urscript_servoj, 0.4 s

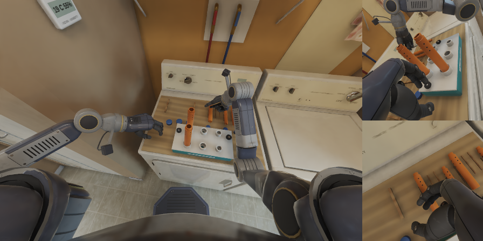R joints 17 33 -21 96 15 -97 83, 559 -157 1062, 20 66 -72, 50 -71 -50, 31, tips 15 24 125, 23 70 126, 6 70 125, -10 40 66, -22 39 60. L joints 80 78 -101 123 105 -42 -40, 355 117 1101, 9 -26 -96, -33 90 -27, 35, tips 15 -22 125, 24 -72 126, 7 -72 126, -10 -40 66, -21 -39 60. Torso joints 715. Base. Head 0 55. Camera 105 1 1565, 57 0 -82, 0 -100 0
servoj([0.2959, 0.5681, -0.3678, 1.6713, 0.2671, -1.6997, 1.4533]) # right
rq_move(173) # right
set_thumb([0.015, 0.024, 0.125]) # right
set_index([0.023, 0.070, 0.126]) # right
set_middle([0.006, 0.070, 0.125]) # right
set_ring([-0.010, 0.040, 0.066]) # right
set_little([-0.022, 0.039, 0.060]) # right
servoj([1.3928, 1.3644, -1.7633, 2.1531, 1.8270, -0.7262, -0.6927]) # left
rq_move(161) # left
set_thumb([0.015, -0.022, 0.125]) # left
set_index([0.024, -0.072, 0.126]) # left
set_middle([0.007, -0.072, 0.126]) # left
set_ring([-0.010, -0.040, 0.066]) # left
set_little([-0.021, -0.039, 0.060]) # left
set_torso([0.715])
set_base([0.000, 0.000, 0.0000])
set_head([0.0000, 0.9594])

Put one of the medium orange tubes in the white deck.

servoj([0.1033, 0.8679, -0.4438, 1.1868, -0.0094, -1.9210, 1.7782]) # right
rq_move(171) # right
set_thumb([0.015, 0.023, 0.125]) # right
set_little([-0.021, 0.039, 0.060]) # right
servoj([1.3943, 1.3650, -1.7633, 2.1551, 1.8269, -0.7260, -0.6922]) # left
rq_move(160) # left
set_thumb([0.014, -0.021, 0.125]) # left
set_index([0.024, -0.072, 0.125]) # left
set_little([-0.021, -0.039, 0.059]) # left
set_base([0.000, 0.000, -0.0001])
set_head([-0.0020, 0.9589])
